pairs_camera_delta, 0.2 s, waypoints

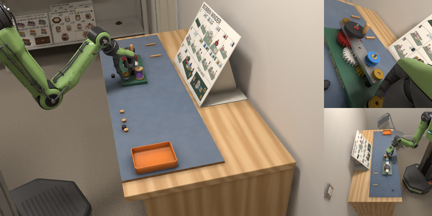R -153 -148 1537, 8 84 54, 72 -42 56, 13, tips 15 27 124, 15 66 125, 7 45 69, -10 41 62. Base. Camera 780, -6 -83 -55

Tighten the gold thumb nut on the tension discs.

position x=+0 y=+0 z=+0 grip=+1 thumb thumb_x=-8 thumb_y=+0 thumb_z=+0 index index_x=+9 index_y=+0 index_z=+0 ring ring_x=+0 ring_y=+0 ring_z=+0 | base forward=+0 left=+0 turn_left=+0.0
